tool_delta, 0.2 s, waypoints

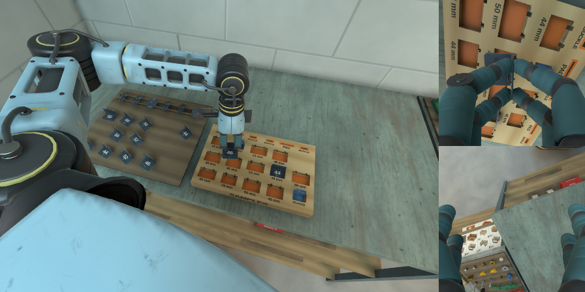R 464 278 -62, 0 100 0, -81 0 59, 112, tips 19 -66 131, 19 66 131, -19 66 131, -19 -66 131. L 31 490 341, 2 100 -5, 3 5 100, 0, tips 19 7 130, 19 -5 131, -19 -6 130, -19 6 130. Base. Head 36 56. Camera 601, 0 83 56, 100 0 0

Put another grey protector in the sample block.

R500500500500500500500t500500500i500500500r500500500 L431510501504498511500t500488494i500518491m500516491r500484491 B500500500
